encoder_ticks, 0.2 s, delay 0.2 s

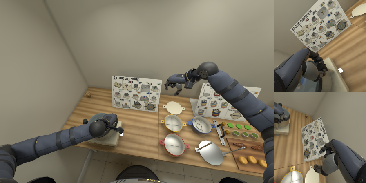R joints 47 51 -42 109 70 -71 -2, 531 -199 377, 0 0 -100, 70 71 0, 27, tips 14 18 124, 15 75 126, 6 44 74, -10 40 66, -22 39 60. L joints 27 49 -71 121 7 -67 68, 410 151 174, 0 0 -100, -99 16 0, 18, tips 17 -28 124, 24 -60 125, 5 -63 125, -10 -43 56, -22 -42 51. Torso joints 921. Base. Head 0 49. Camera 128 0 830, 66 0 -75, 0 -100 0
2581,2630,1565,3285,2844,1239,2023,27,14,18,124,15,75,126,6,44,74,-10,40,66,-22,39,60,2358,2603,1241,3425,2123,1290,2823,18,17,-28,124,24,-60,125,5,-63,125,-10,-43,56,-22,-42,51,921,0,0,2048,2049,2602

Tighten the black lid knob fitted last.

2581,2630,1565,3285,2844,1239,2022,27,14,17,124,15,75,126,6,44,74,-10,40,65,-22,40,59,2375,2625,1229,3420,2157,1353,2761,2,17,-62,109,21,-45,118,5,-47,118,-10,-43,56,-22,-42,51,921,0,0,2048,2047,2601
